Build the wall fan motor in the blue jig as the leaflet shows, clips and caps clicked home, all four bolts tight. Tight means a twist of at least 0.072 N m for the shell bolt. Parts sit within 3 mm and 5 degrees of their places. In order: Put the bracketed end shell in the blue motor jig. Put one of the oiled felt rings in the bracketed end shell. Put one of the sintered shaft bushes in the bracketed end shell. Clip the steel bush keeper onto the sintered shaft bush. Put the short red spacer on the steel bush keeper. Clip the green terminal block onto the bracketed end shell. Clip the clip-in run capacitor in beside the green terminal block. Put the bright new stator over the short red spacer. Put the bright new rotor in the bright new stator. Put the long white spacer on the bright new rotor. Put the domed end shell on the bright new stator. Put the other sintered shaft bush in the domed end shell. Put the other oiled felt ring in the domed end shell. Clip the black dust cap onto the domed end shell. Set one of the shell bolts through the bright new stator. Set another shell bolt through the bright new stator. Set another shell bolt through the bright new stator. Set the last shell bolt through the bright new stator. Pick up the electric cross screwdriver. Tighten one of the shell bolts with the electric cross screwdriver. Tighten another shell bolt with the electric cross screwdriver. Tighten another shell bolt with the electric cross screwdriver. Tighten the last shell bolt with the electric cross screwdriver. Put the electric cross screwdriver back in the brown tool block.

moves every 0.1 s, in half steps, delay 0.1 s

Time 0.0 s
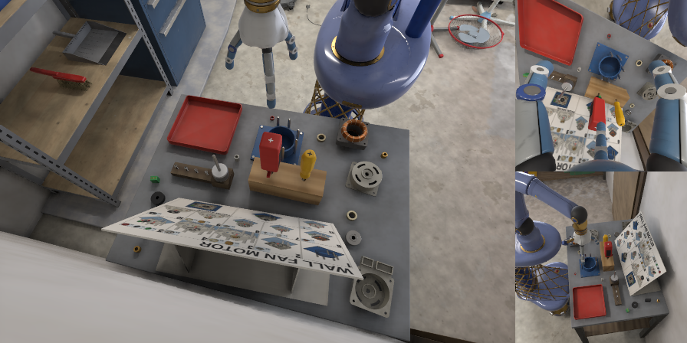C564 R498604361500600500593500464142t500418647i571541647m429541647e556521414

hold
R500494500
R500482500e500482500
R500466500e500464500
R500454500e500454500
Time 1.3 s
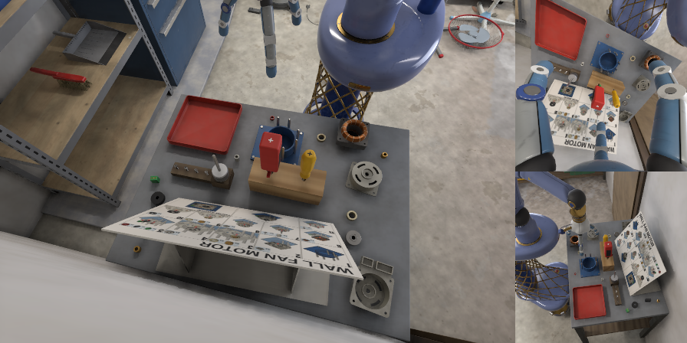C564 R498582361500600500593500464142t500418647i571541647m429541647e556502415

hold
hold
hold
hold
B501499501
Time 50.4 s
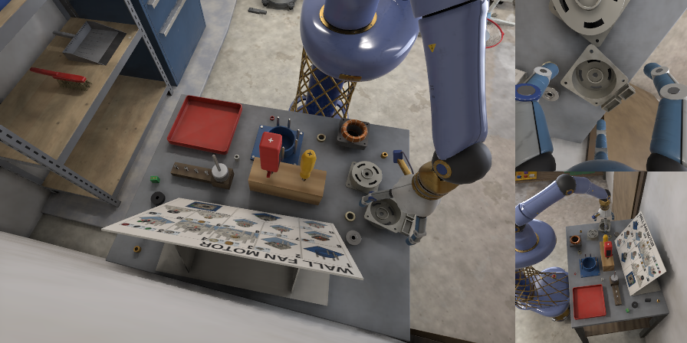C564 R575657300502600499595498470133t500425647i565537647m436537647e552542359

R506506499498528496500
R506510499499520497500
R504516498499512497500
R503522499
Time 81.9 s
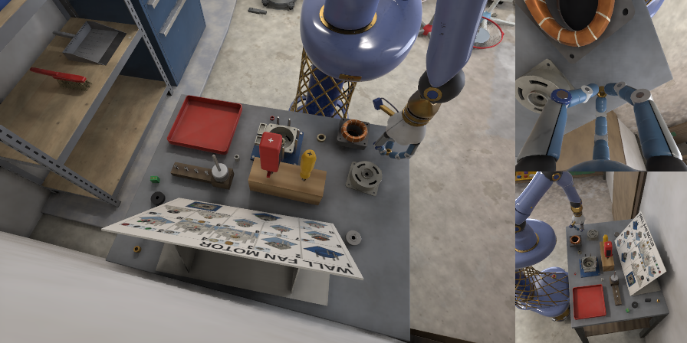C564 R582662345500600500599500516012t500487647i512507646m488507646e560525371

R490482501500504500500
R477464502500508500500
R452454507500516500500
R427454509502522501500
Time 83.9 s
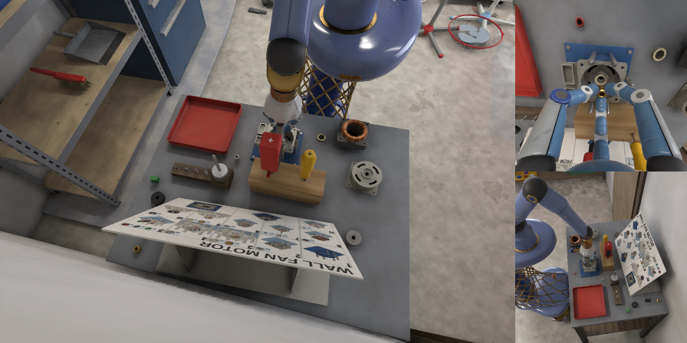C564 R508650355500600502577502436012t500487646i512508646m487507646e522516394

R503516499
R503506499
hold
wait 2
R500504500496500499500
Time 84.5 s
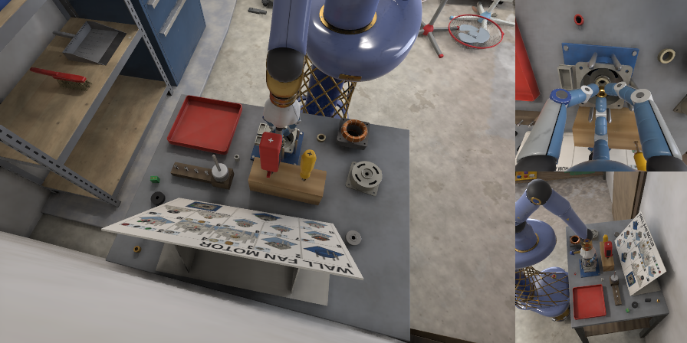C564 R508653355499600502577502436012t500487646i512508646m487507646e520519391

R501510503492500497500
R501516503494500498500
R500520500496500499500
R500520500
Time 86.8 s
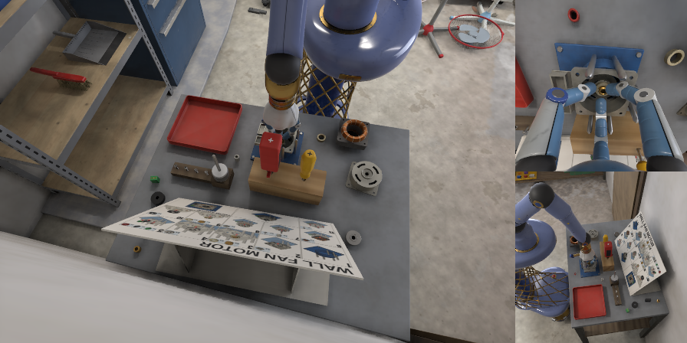C564 R507658355500600497577498436019t500483646i514509645m484509646e518521390

R502486501i507503503
R502480501m498501501
R500478500t500499500i499499501m501500501
R500484500t500498500i497498499m502499500
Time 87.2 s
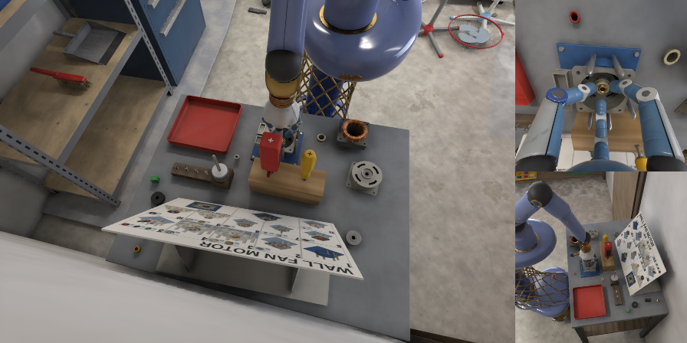C564 R508656355500600497577498436025t500483646i520512647m481511647e518520391

R500492500
hold
R498498499
hold
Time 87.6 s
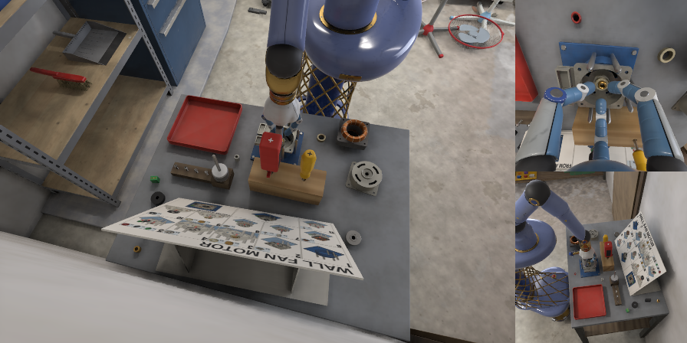C564 R508653355500600497577498436023t500481646i517510646m482510647e519518393

hold
hold
R500480500
R503456499t500496500i502501500m498501500
R512430496t500491500i507504500m493504500
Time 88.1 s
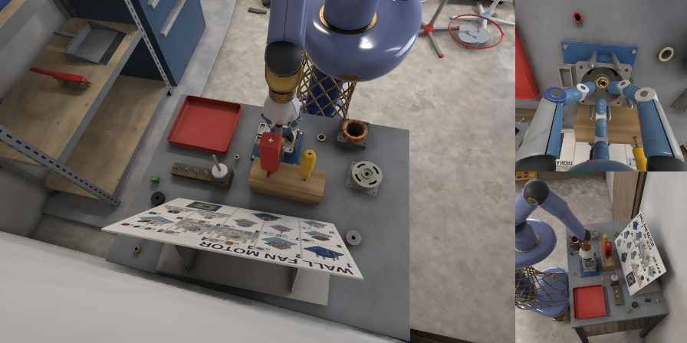C564 R508651355500600497577498436023t500481646i517510646m483510647e519517394

R523416487t500488500i510506500m490506500
R548422472
R573442459501502498500
R589474449
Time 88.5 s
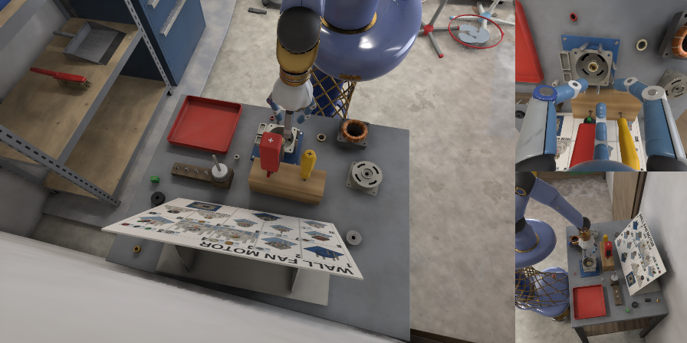C564 R515635351500600497577498436045t500469646i526515646m474515647e527509402

R595500443501504498500
R594516438501504498500
R588522431501504498500
R577524424501504498500
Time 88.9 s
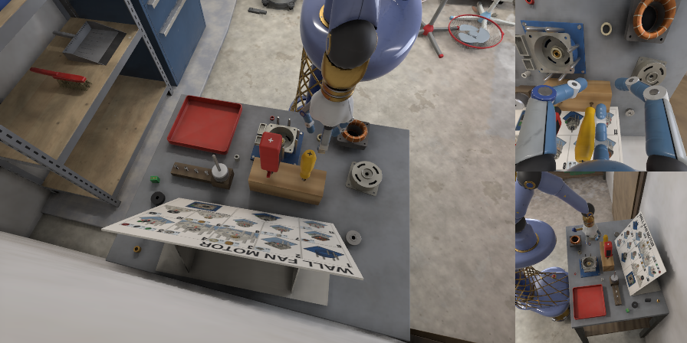C564 R534635338500600498575499434048t500468646i527516646m472516647e535510395

R566526414
R553526406500504500500
R540526399500504500500
R526526395498504499500
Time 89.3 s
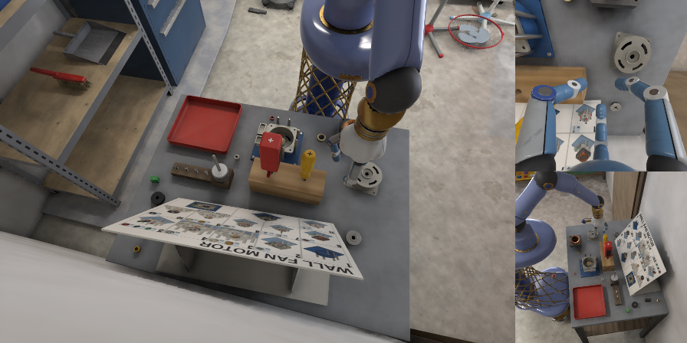C564 R547641320500600500573500432048t500468646i527516646m472516647e540519380

R516526393498504499500
R510532394498504499500
R509542400
R505556417497502501500
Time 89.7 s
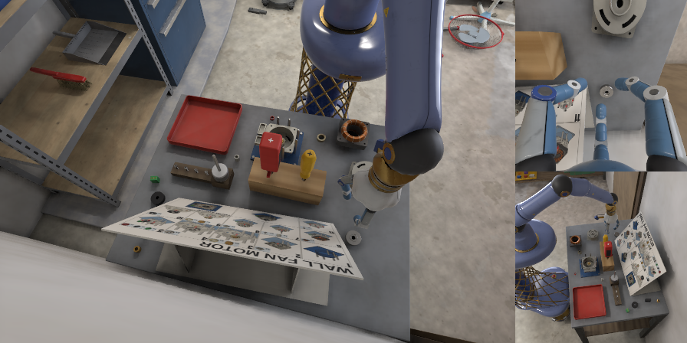C564 R551648295501600501571500430048t500468646i527516646m472516647e543540362

R503564437
R501556462
R498540484497500501500
R497520498
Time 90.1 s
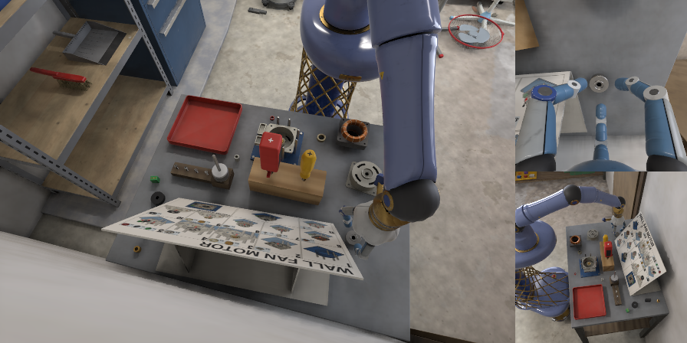C564 R552659287500600501571501429048t500468646i527516646m472516647e544552355

hold
hold
hold
hold
R497512498
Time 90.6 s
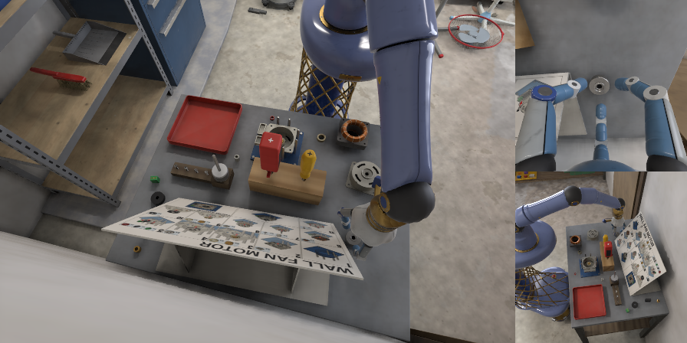C564 R551661287500600500571500429048t500468646i527516646m472516647e544554355

R495524497
R497528498
R498522499
R500512500
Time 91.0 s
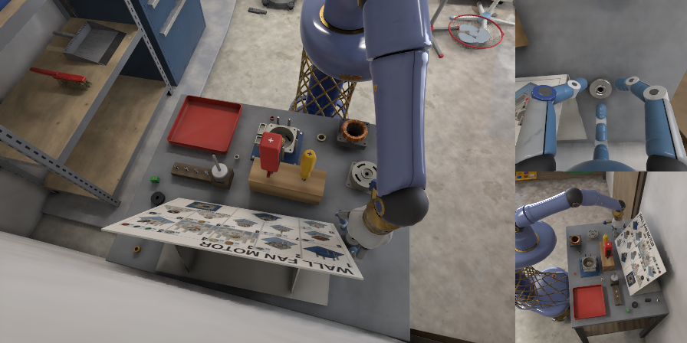C564 R551665286500600500571500429048t500468646i527516646m472516647e544557354

R500506500
hold
Rt500505500i496498500m505497500
hold
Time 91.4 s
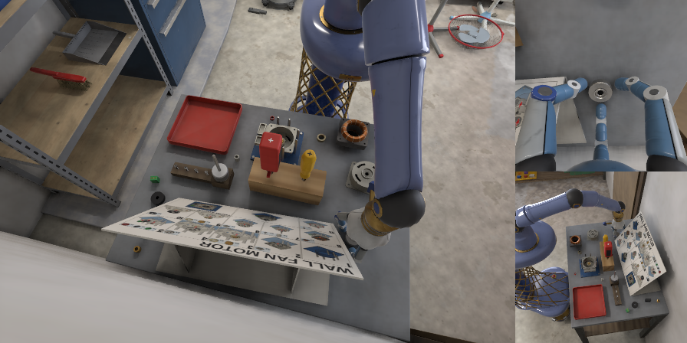C564 R551667286500600500571500429048t500468646i527516646m472516647e544558354

Rt500505500i496498500
Rt500505500i496497500m505497500
Rt500505500i496497500m505497500
Rt500505500i496498500m505497500
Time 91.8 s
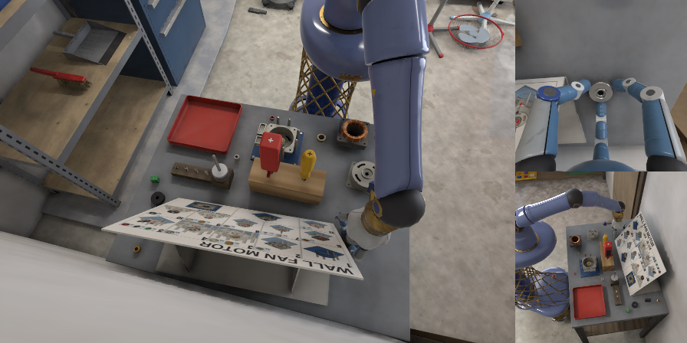C564 R551666286500600500571500429036t500474646i523513646m478513647e544558354

Rt500501499i498499499m502499499
Rt500503498i496498498m505497497
hold
Rt500503499m504498498
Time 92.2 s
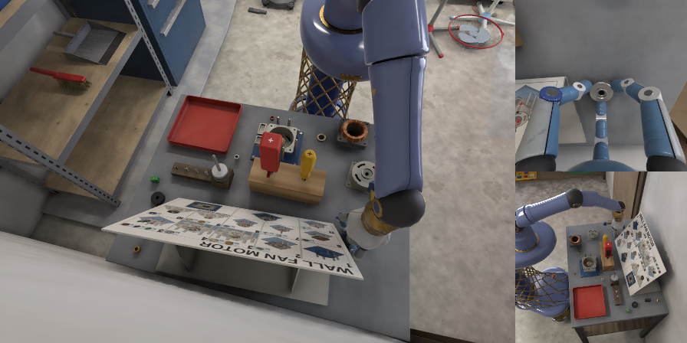C564 R551666286500600500571500429033t500476646i522513647m479512647e544558354

hold
hold
R499488502
R499480502
R500478500
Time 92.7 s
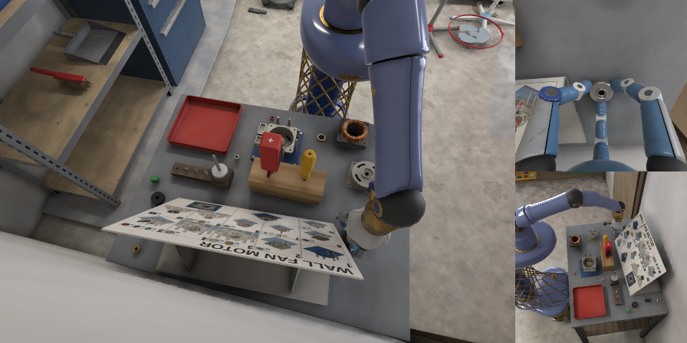C564 R551665286500600500571500429032t500476646i522512646m480512646e544557354

R500482500
R500488500
hold
hold
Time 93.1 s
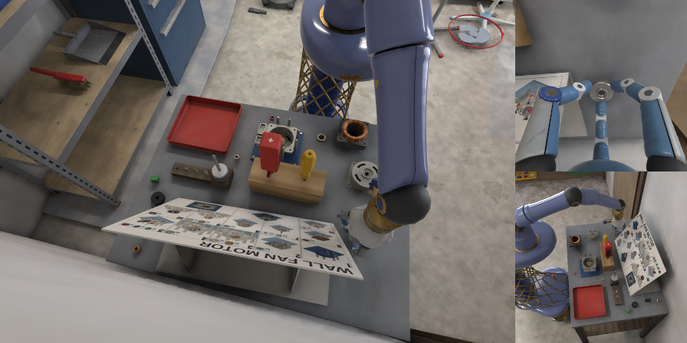C564 R551662286500600500571500429032t500476646i522512646m480512646e544555355

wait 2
R501480510
R499462523
R495454552
R493458579500498500500
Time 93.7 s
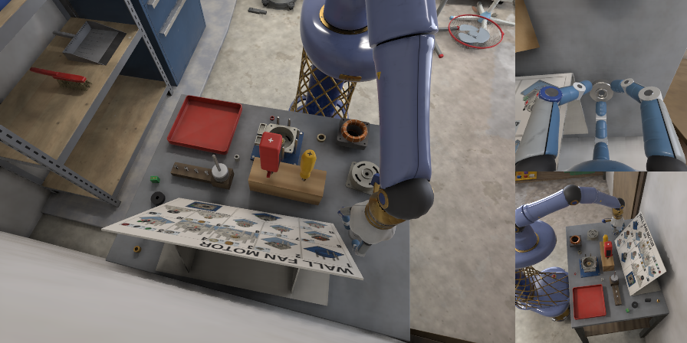C564 R551657290500600500571500429032t500476646i522512646m480512646e543546358

R491466597
R490472606502496501500e482420556
R484478607502496501500
R478480605502496501500
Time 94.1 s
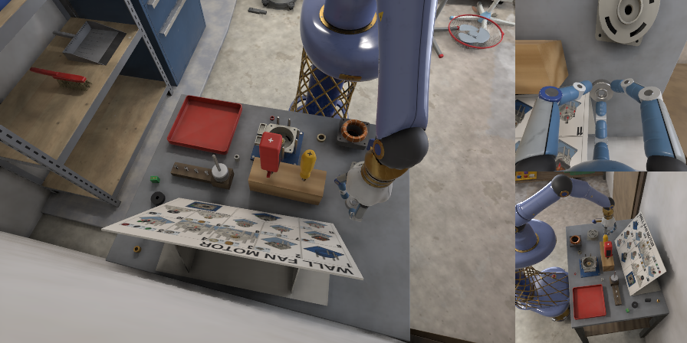C564 R549651307500600499572499431032t500476646i522512646m480512646e541532367

R464480601500496500500
R450480597500496500500
R437480588502496501500
R428480580502494501500
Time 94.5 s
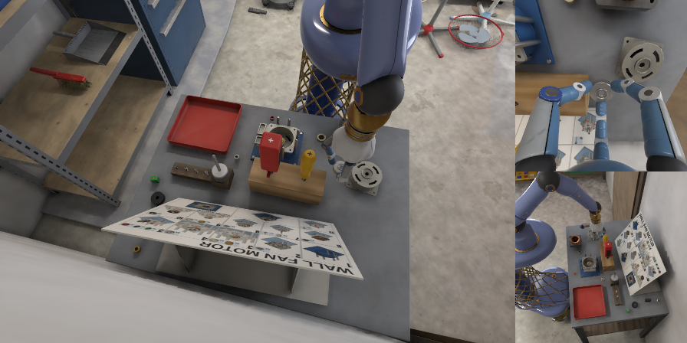C564 R542647328499600497574499433032t500476646i522512646m480512646e538519380

R418482570
R410484563503496499500
R406490555502496501500
R406500551
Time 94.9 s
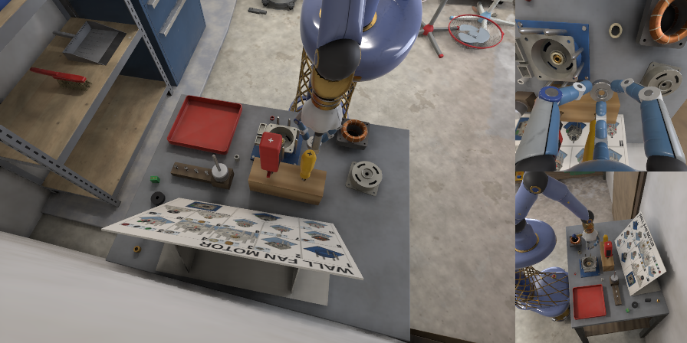C564 R526643344499600498576499435032t500476646i522512646m480512646e530513392

R420522545
R438540536i496497498
R463542519
R486534507
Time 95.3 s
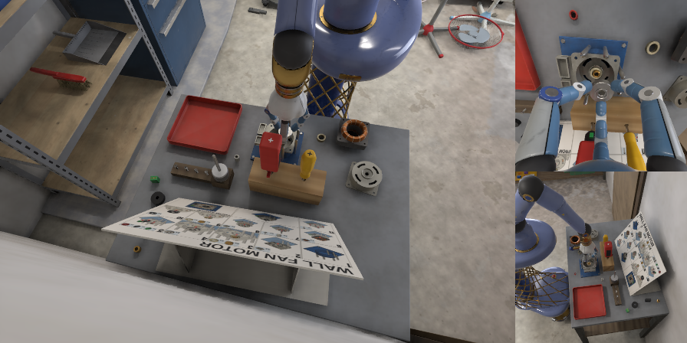C564 R509647353499600498577499436032t500476646i522512646m480512646e521515396

R499518502
R502506501
hold
R500500500
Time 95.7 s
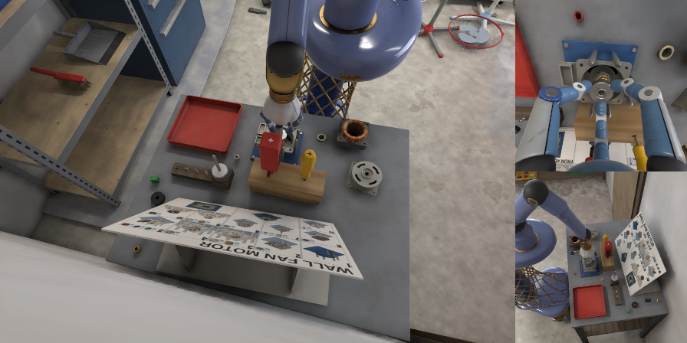C564 R507651354499600498577500436032t500476646i522512646m480512646e519517394

hold
hold
R502502501502498497500
R502504501505498496500
R500512500504498498500
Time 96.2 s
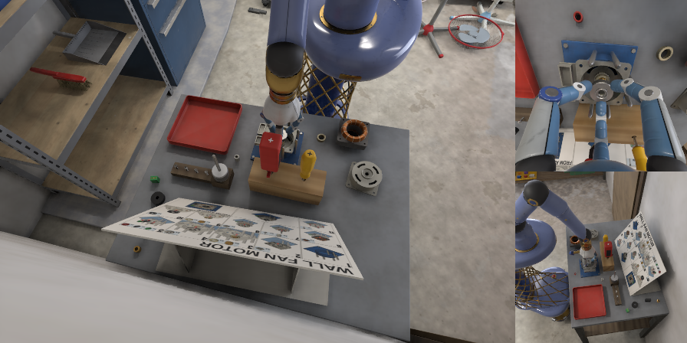C564 R508652354500600499577499437032t500476646i522512646m480512646e518518394

R501518498
R500518500
R500514500
hold
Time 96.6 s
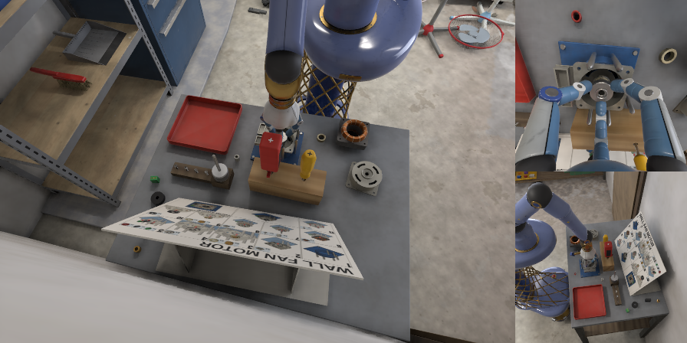C564 R508655354501600500578500437032t500476646i522512646m480512646e517520392

R500502500
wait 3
Rt500501500i498499500m501499500
R500500500t500499500i499500500m501500500
Ri501500500m499501500
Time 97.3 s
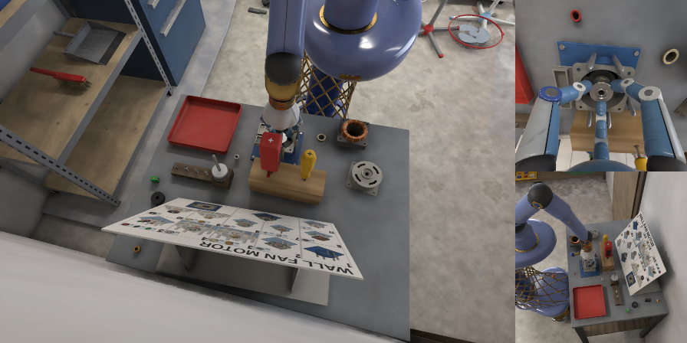C564 R508656354501600500578500437033t500476646i522512646m479512647e517521391

Rt500498500i501501500m499501500
Rt500498500i502501500m498501500
Rt500496500i503502500m495503500
Ri503502500
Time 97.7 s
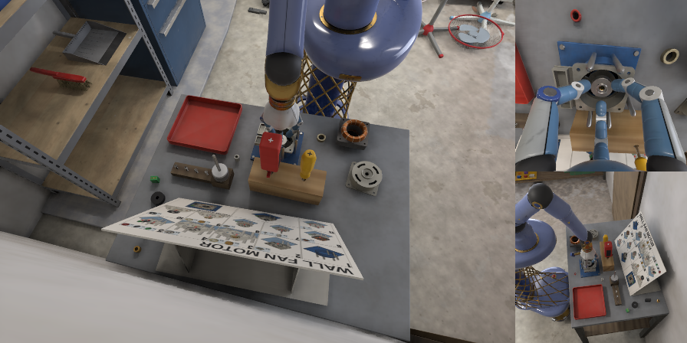C564 R508656354501600500578500437036t500473646i523513647m478513647e517521391

Rm495503500
Rt500499500
Rm495503501
Rt500498500
Rm495503501
R500496500i502501500
R500488500t500498501m494503502
R500484500i501501500
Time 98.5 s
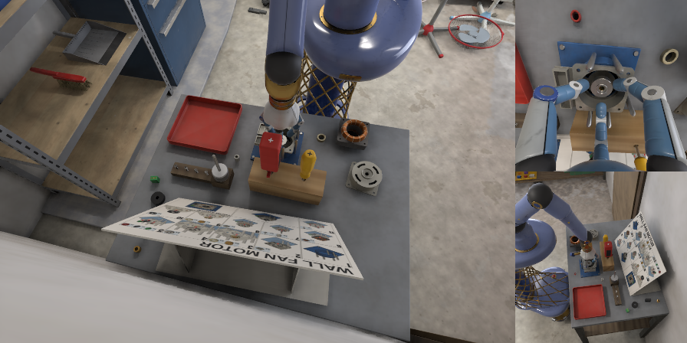C564 R508655354501600500578500437042t500471646i526514646m475515646e517520391

hold
R500496500t500501500m502499500
hold
Rm503499499
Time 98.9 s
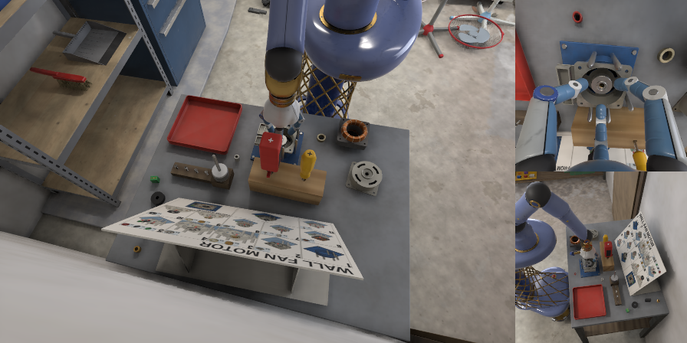C564 R508653354501600500578500437046t500470647i526515646m472516647e517519393

Rm502499499
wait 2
Rt500506500i496498500m505497500
Rt500512500i491495500m510495500
Rt500512500i490494500m510494500
Rt500506500i490494500m509495500
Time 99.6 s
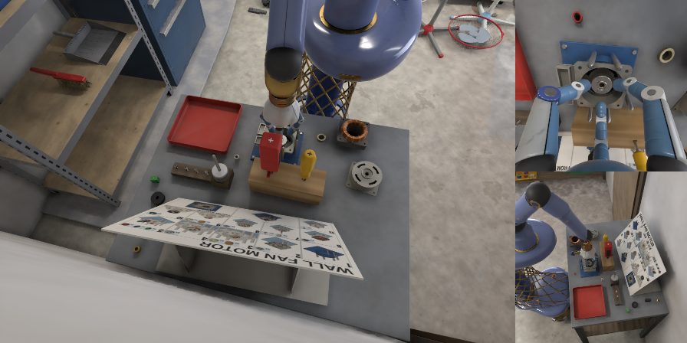C564 R508653354501600500578500437035t500476647i523513647m478513647e517519393

Rt500505500i496498500m504497500
Rt500501500i498499500m501499500
Rt500506498i494497497m506496497
Rt500501500i498499500m502499500
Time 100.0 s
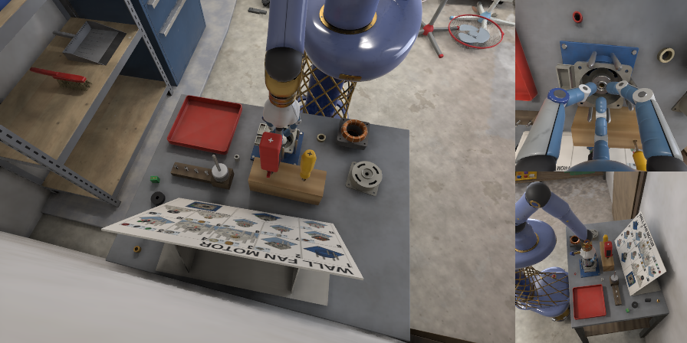C564 R508653354501600500578500437018t500484647i515509647m485508647e517519393

R500506500t500504498i496498498m505498498
R503514499t500498500i501500501m499501501
R504520498t500499501
R503518499t500498501
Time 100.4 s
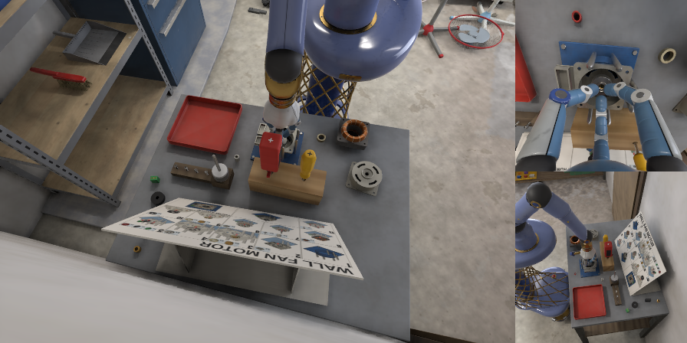C564 R508655354501600500578500437010t500487645i512507645m489507645e517520392

R500514500
R500514500
R500516500
Rt500499501m499500501
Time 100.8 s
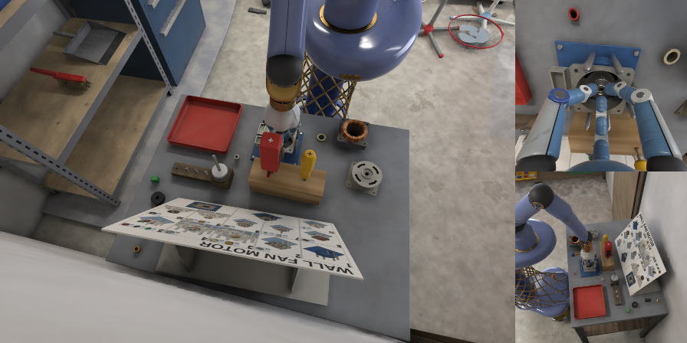C564 R508657354500600500578500437013t500486646i513507646m488508646e517521390

R502508501503500499500
R502494501t500502499i496498498m504497498
R502482501t500506497i492495496m508495496
R500474500t500499501i501501501m499501501
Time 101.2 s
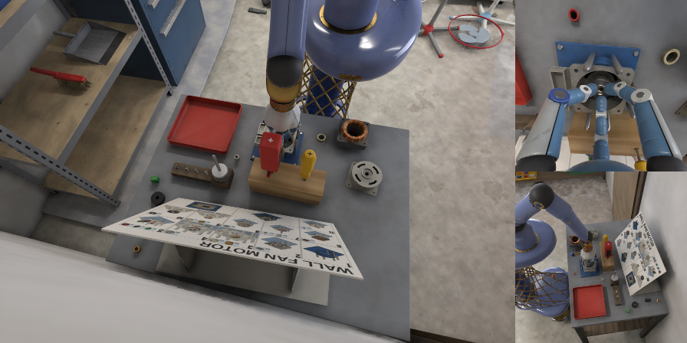C564 R508657354500600501578500437012t500486646i512507646m488507646e517521390

R499478502t500497502
R500488500
Ri502501501
hold
